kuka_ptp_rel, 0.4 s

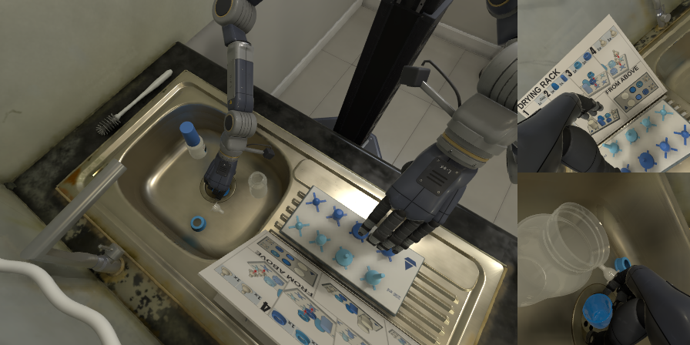R joints 26 51 -95 58 20 -40 37, 604 -125 15, 10 -24 -97, 92 38 0, 38, tips 14 10 125, 15 83 125, 6 44 74, -10 40 66, -21 39 60. L joints 46 63 -47 106 45 -104 27, 515 250 381, 0 0 -100, -100 0 0, 96, tips 15 12 123, 21 -106 124, 4 -106 125, -13 -107 122, -28 -104 102. Torso joints 637. Base. Camera 748 197 835, -28 -30 -91, -66 75 -4

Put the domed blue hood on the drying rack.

R: PTP_REL {A1 0.04, A2 -0.02, A3 0.00, A4 0.09, A5 -0.07, A6 -0.06, A7 0.03}
R: GRIP(29.9)
R: SET_thumb({thumb_x 0.0, thumb_y 5.4, thumb_z 0.5})
R: SET_index({index_x 0.1, index_y -5.2, index_z 1.0})
L: PTP_REL {A1 0.04, A2 -0.01, A3 0.02, A4 0.07, A5 0.02, A6 -0.03, A7 0.00}
